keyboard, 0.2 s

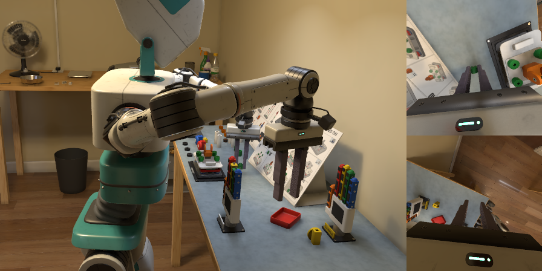R 213 435 898, 0 100 0, -90 0 -45, 36. L 182 664 1606, 0 100 0, -100 0 6, 21. Base. Camera 1553, 2 32 95, 100 -5 0

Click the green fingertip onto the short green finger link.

L> r46 s5 x20
